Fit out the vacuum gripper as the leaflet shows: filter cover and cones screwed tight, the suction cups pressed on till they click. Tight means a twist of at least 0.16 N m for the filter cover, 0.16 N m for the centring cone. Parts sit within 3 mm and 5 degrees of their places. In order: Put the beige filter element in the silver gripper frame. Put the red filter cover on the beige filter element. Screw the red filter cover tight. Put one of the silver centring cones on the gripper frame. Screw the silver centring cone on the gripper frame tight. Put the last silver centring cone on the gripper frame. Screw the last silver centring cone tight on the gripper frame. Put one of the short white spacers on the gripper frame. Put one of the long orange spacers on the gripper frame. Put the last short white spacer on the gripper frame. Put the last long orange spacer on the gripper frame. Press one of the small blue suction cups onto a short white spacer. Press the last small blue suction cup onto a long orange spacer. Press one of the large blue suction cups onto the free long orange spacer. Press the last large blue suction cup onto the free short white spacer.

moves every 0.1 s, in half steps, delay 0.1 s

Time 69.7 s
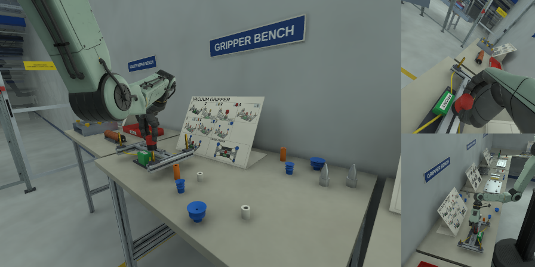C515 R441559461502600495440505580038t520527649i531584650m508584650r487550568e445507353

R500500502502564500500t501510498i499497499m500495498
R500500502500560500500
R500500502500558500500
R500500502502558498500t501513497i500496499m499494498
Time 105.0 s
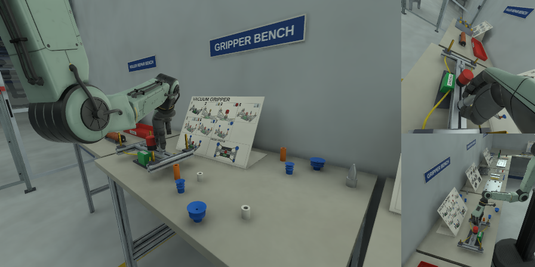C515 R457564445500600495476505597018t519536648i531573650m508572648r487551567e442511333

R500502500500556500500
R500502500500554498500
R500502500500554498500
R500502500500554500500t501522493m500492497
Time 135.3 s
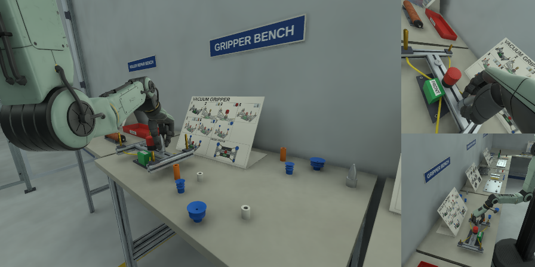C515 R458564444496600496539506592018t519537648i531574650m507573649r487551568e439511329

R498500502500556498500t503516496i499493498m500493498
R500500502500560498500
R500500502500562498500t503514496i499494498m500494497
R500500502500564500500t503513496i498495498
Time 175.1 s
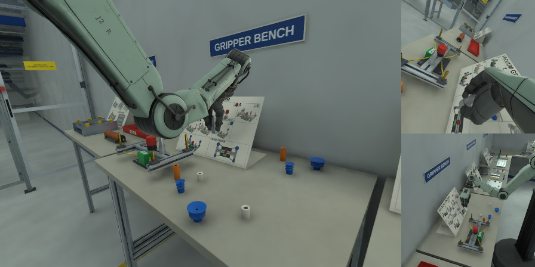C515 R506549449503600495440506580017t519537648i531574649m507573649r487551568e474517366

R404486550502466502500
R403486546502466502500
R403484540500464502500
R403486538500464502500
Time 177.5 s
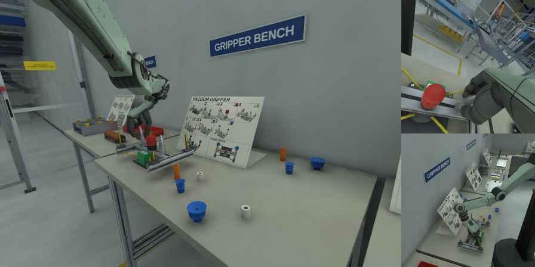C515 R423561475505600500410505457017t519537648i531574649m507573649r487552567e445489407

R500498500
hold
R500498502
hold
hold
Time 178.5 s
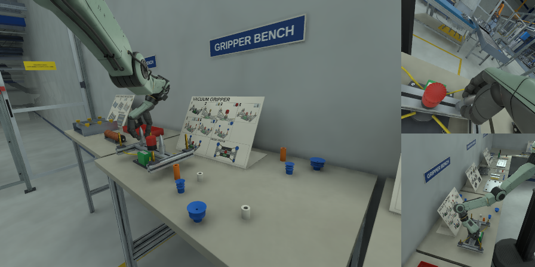C515 R423563476505600500410505457017t519537648i531574649m507573649r487552567e445488408

R502510498502500500500
Rt501522492i498487496
R500504500500500500500
hold
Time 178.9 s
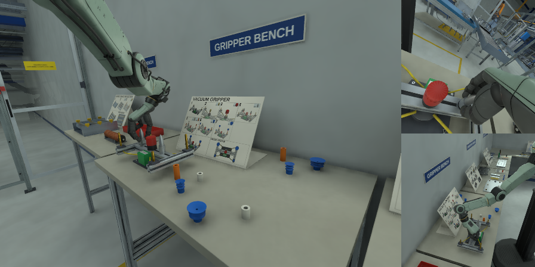C515 R423564476505600501410505457017t519537648i531574650m507573649r487552567e445489407

hold
R502504500500510500500
R502504500500522500500
R502502500500536500500
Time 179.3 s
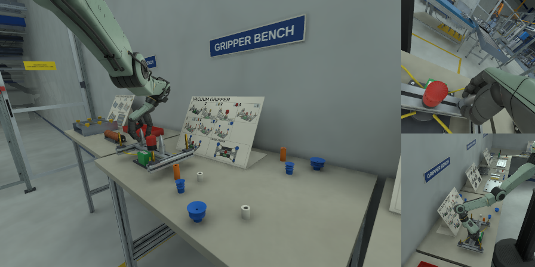C515 R424564476505600500407505464017t519538648i531574650m507574649r487552567e446492405

R500502500500550500500
R500502500500558500500
R500502500500564500500
R500502500502566500500
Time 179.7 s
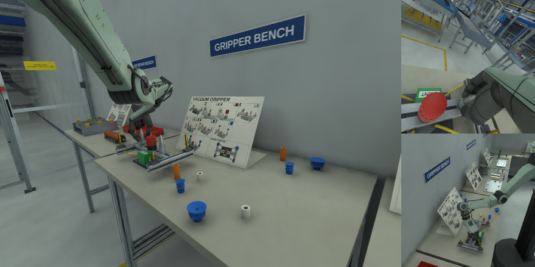C515 R424564476505600498400505500017t519538648i531574650m507574649r487552567e447506392

R500502500502566500500
R500502502500566500500
R500502502500566500500
R500502502500564498500
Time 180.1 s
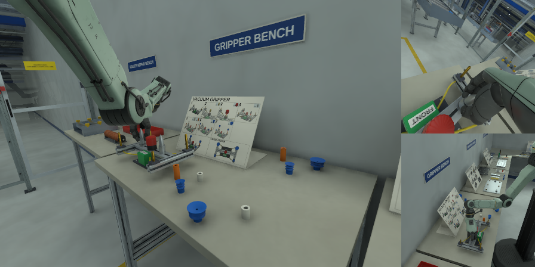C515 R426564477503600496412505548017t519538648i531573650m507574649r487552567e445517378

R502502502500564498500
R502502502502566500500
R502502502502566500500
R502502502500566498500
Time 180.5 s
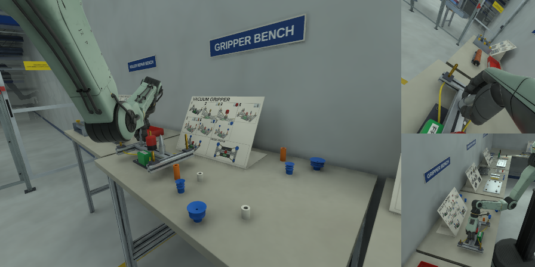C515 R427564476501600495446505584017t519537648i531573650m507573649r487552567e441523367

R502502504500566498500
R502502504502566498500
R502500502502564498500
R502500502500564500500
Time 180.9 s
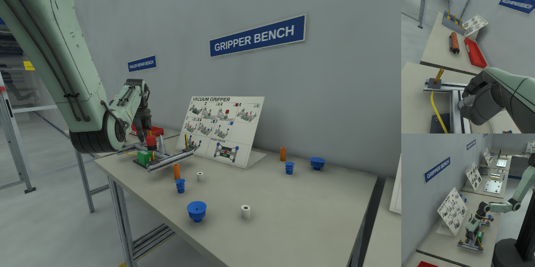C515 R428564476499600495493505600017t519537648i531573650m507573649r487552567e436526361

R502500504500566500500
R502500504500566498500t503523493i497488496
R500500502500566498500
R502500502500564498500
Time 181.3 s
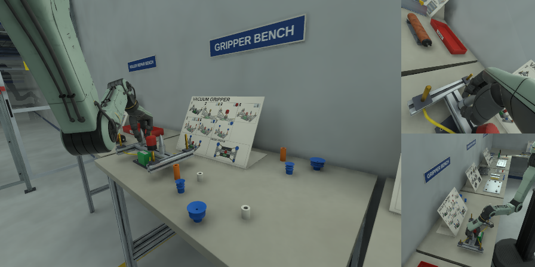C515 R428564474496600496542505591017t519536648i531572649m507572649r487552567e431524364

R502502502500564498500
R502502502498566498500
R502500502498566500500
R502502502500566500500
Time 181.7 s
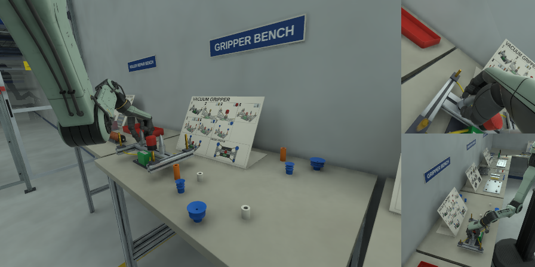C515 R428564473495600499580505560017t518536648i530572650m507572649r487552567e425519373

R502502504498566498500
R502500502498566498500
R502500502498564500500t504523493i498490497m501493497
R502500504498564500500
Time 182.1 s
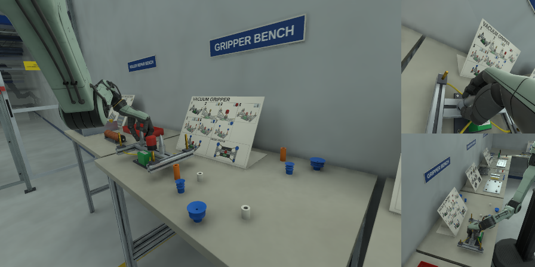C515 R427564472495600501599505514017t518536648i530572649m507572649r487552567e420510386

R502500502498566500500
R502500502500546500500
R502500502500518500500t506522493
Rt506521493
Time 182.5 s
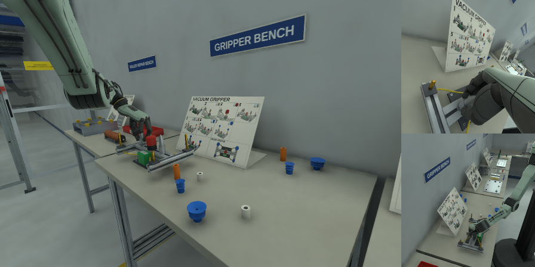C515 R426564472496600503597505476018t517536648i530572650m508573649r487552567e418501395

hold
Rt505519494i499491497m500493497
Rt502509498i499496499m500497499
R502500504t499500500i499500500m500501500
Rt500499500i500501500
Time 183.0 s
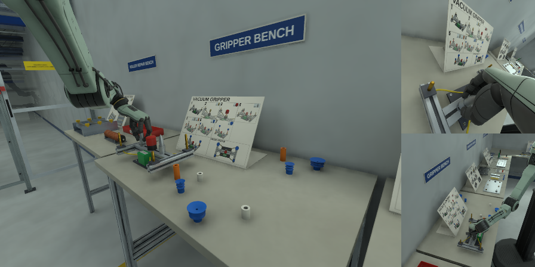C515 R427564472496600503597505475020t517535648i530573650m508574650r487552567e418500395

R502502502498498500500i500501500
R500502502498478500500t501500500i500501500m500501500
R500500500500452500500t501499500i500502500m500502500
R500498498500440500500t501496500i500506500m500506500r500499502
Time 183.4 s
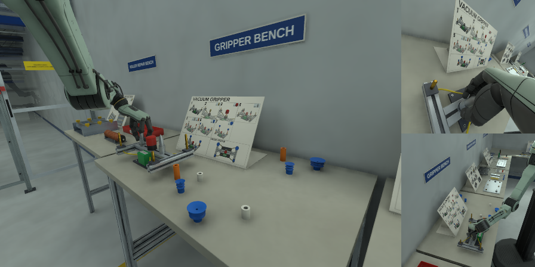C515 R427564473495600501600505493024t517533648i530574650m508576650r487552567e419505391

R500500498500436500500t502496500i500507500r500498506
R502500498502436500500r500497508
R502502498502436500500t501500500r500498508
R500502500500436500500t501502500r500499506
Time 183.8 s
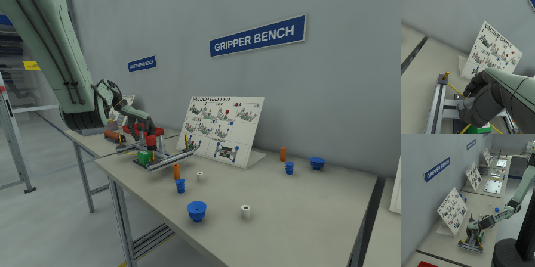C515 R428564473495600499591505541033t519529648i530581650m508581650r487548575e424516377

R498500500500436500500r500500504
R500500500500436502500
R502500498502436502500
R502500500502436502500r500500501
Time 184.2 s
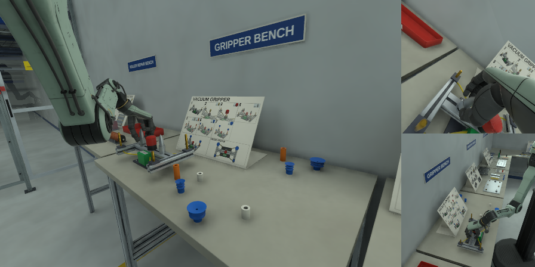C515 R429563475496600497560505580032t520531648i530581650m508581650r487548579e429523367

R500500500500436502500
R500500500500436502500
R500502500500438502500
R500500500500436502500
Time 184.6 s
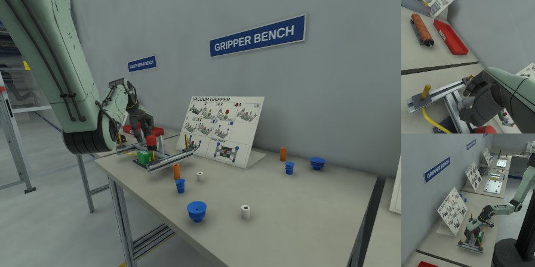C515 R428563476499600495515505599032t520531648i530581650m508581650r487548580e435525362

R500500500500436502500
R500500500500436502500
R500500500500436502500
R500500500500436502500
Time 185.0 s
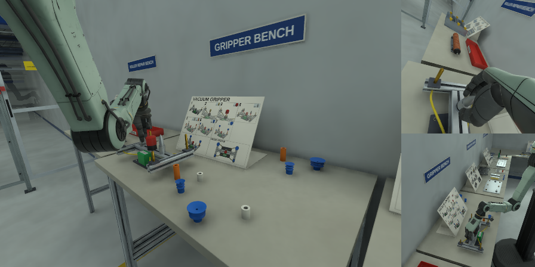C515 R428563477501600495466505594032t520531648i530581650m508581650r487548580e439524364

R500500500498436502500
R500498500498436502500
R500498500498436502500
R500500500498436502500
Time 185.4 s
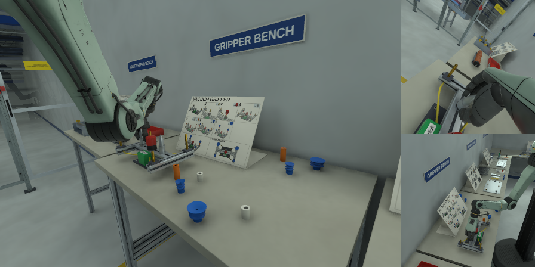C515 R426563477503600497425505566032t520531648i530581650m508581650r487548580e444519374

R500500500498436502500
R500500498498436500500
R500500498498436500500
R500498500498436500500
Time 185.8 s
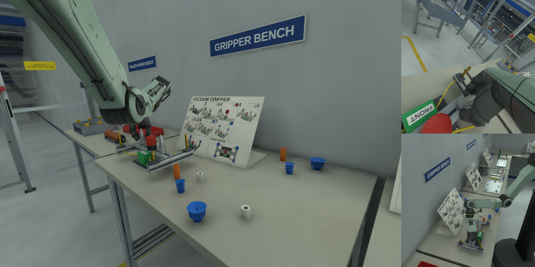C515 R425564477505600499403505522032t520531648i530581650m508581650r487548580e447510387

R500498500498438500500
R500498498498440500500
R500498498498440500500
R500496500498454500500
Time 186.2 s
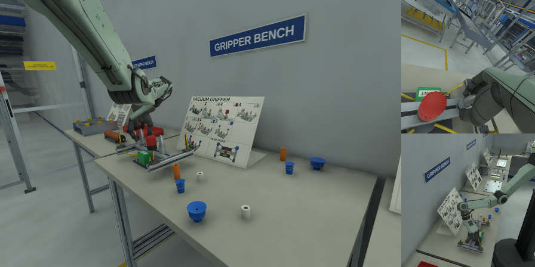C515 R424564476505600500403505475032t520531648i530581650m508581650r487548580e446497401

R500496500500480500500
hold
hold
R500500500
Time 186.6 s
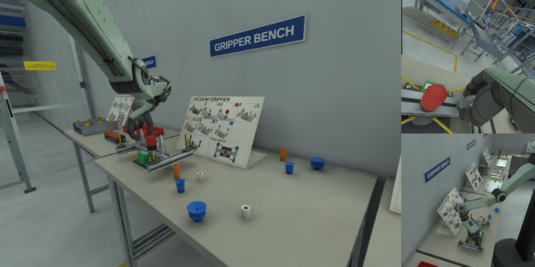C515 R424563476505600501406505466032t520531648i530581650m508581650r487548580e446493404

Rt500503500i501497500m500496500
Rt500504500i501495500m500495500
Rt500504500i500495500m500495500
Rt500504500i500495500m500495500
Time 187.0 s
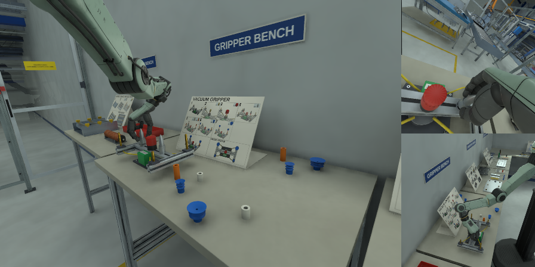C515 R424563476505600501406505466024t520534648i531577650m508577650r487548580e446493404

R500500500500502500500m500497500
Rt499500500i500500499m500499500
R500500502500516500500t501510497i499494498m500495497r500500499
R500500502500540500500t502521493i498489496m499490495r500500496
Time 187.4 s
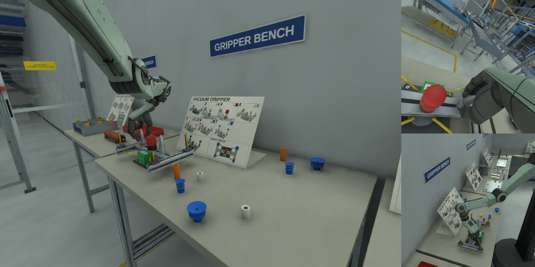C515 R424563477505600500403505476019t520537648i531575650m508574649r487548579e446495403

R500500500500554500500t503526491i498486496m499488495
R500500498500560500500r500500496
R498500498500564500500i497486495r500500497
R498500500500564500500t503524492i497487496m500491496r500500497
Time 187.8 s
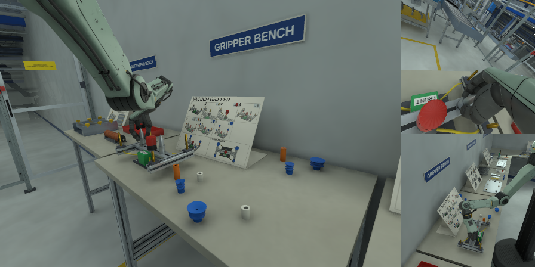C515 R425563477505600497402505517017t519537648i531574650m508572649r487548574e447508389

R500500500502564500500t503522493i498488497m500492497r500501497
R498500500502564500500t503520494i498489497m500493498r500501497
R498500500500564500500t503518495i498490497m500494498r500501497
R498500502500564500500t503516495i498492497m500495498r500501497
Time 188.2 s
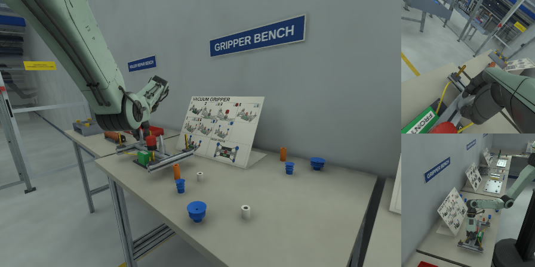C515 R426563477503600495422505562018t519537648i531574650m508572649r487550571e444518376

R498500502502562500500t503513496i499493497m500497498r500501497
R498500500502564498500t502512497i499494498m500498499r500501498
R498502502500564498500r500502499
R498502502500564500500t503516495i498492498m500496498
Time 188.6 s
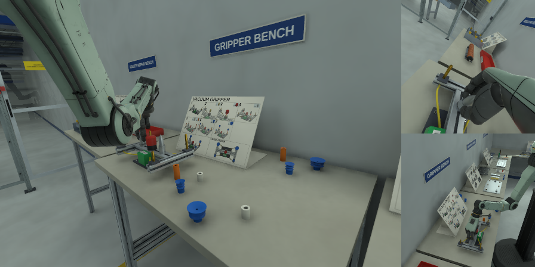C515 R427563477500600495460505592018t519536648i531574650m508572649r487551568e440524365

R498500502500564498500t503517495
R498502502500562498500
R498502504502562498500t503517495m500495498
R498502504500564498500
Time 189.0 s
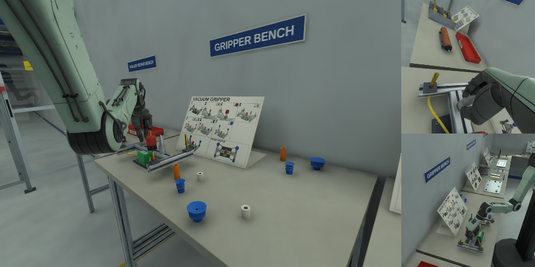C515 R428563475498600495508505600018t519536648i530574650m508572649r487552568e436525361

R498502504500564498500
R500502504500564498500
R500502504500564498500
R500502504498564498500
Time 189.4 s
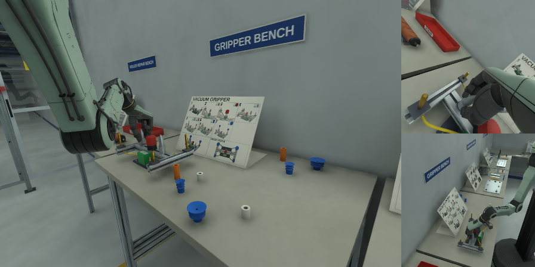C515 R428563474495600498554505584018t518536648i530573650m508572649r487552568e430524364

R500502504498564498500
R500502504498564498500
R500502504498566498500t505517495m499496499
R500502504498566498500
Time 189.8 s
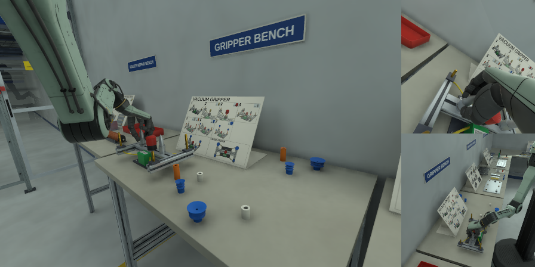C515 R428563473494600500588505547018t518536648i530573650m508572649r487552568e424518374

R500502504498564498500
R502502504498564498500
R502502504496564500500
R502502504496564500500
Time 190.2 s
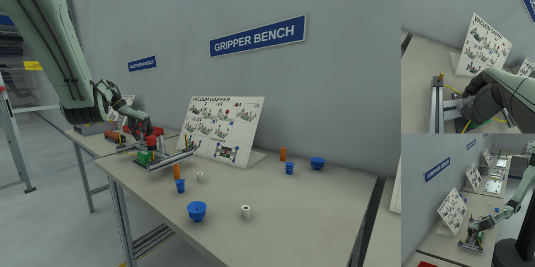C515 R427563472495600502600505500018t518536648i530573650m507572649r487552568e420508388

R502502504498554500500t506518495
R504502504498528500500
hold
hold
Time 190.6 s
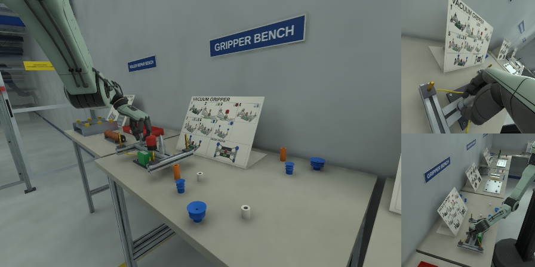C515 R426563471496600503597505475018t518536648i530573650m507572649r487552568e418501395

Rt504510497i500495498m500498499
Rt500502500i500499500m500499500
Rt500499500i500501500m500501500
R504502504498494500500
R502502502498470500500t501500500i500502500m500501500
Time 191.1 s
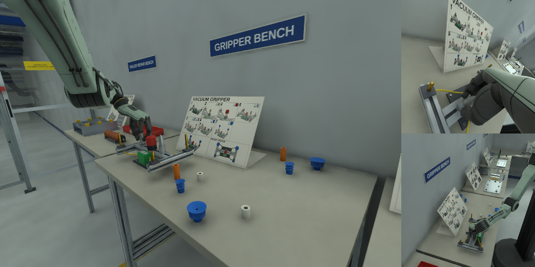C515 R427563472495600503597505477022t517533648i530574650m507574649r487552568e419501395

R500500500500446500500m500501500
R500500498500436500500t501498500i500504500m500504500
R500500498500436498500t500497499i500504500m500505499
R500502500500436498500m500503500
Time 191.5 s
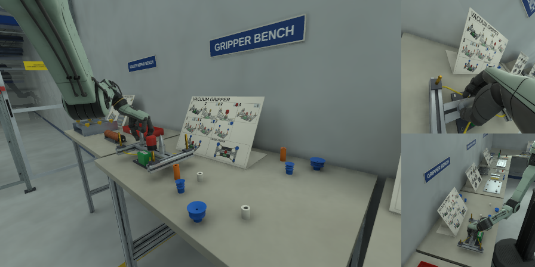C515 R428563473495600501599505515026t518531649i530577650m507576649r487552568e421512383

R500502500500434500500
R500502500500434500500t501501500i500502500m500502500r500498505
R502502498500436500500m501502500r500499506
R502500498500436500500t501501501r500499506
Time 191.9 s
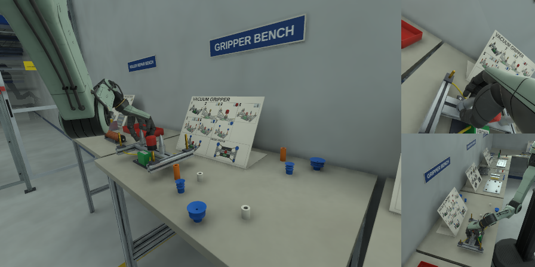C515 R428564474495600498579505561031t518530648i530580650m507579649r487551570e427520371

R500500500500436500500m501501501r500499506
R500502500500436500500r500498505
R500502500500436502500
R500502500500436502500r500499501
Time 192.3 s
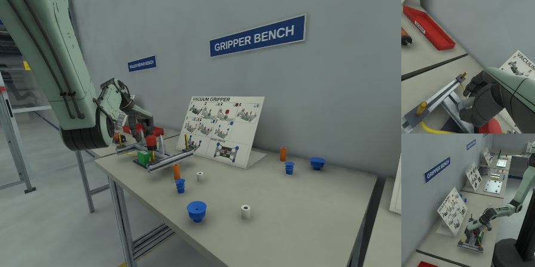C515 R429563475498600496541505591031t519531649i530581650m508581650r487549578e432524363

R502502498500434502500
R502500500500434502500
R500500500500436502500r500500501
R500500500500436502500
